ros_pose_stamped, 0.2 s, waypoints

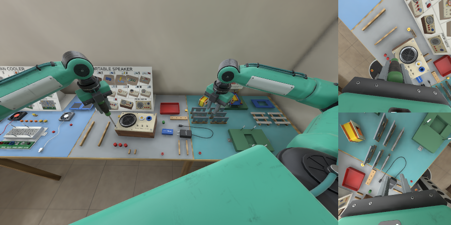R 424 -373 188, -1 0 -100, -94 -34 0, 30. L 566 129 232, 2 2 -100, 38 -92 -1, 29. Base. Head -20 49. Camera 128 -28 614, 62 -23 -75, -34 -94 0
right_pose: {position: {x: 0.4239, y: -0.3732, z: 0.1879}, orientation: {x: 0.818, y: -0.575, z: -0.003, w: 0.000}}
right_gripper: {position: 0.0300}
left_pose: {position: {x: 0.5656, y: 0.1290, z: 0.2316}, orientation: {x: -0.981, y: -0.194, z: -0.012, w: 0.007}}
left_gripper: {position: 0.0288}
base: {forward: 0.0000, left: 0.0000, turn_left: 0.000}
head: {pan: -0.351, tilt: 0.849}

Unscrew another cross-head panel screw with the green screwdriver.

right_pose: {position: {x: 0.4241, y: -0.3733, z: 0.1880}, orientation: {x: 0.818, y: -0.575, z: -0.003, w: 0.000}}
left_pose: {position: {x: 0.5665, y: 0.1272, z: 0.2318}, orientation: {x: -0.999, y: 0.053, z: -0.009, w: 0.006}}
left_gripper: {position: 0.0000}
base: {forward: 0.0000, left: -0.0002, turn_left: 0.000}
head: {pan: -0.352, tilt: 0.849}
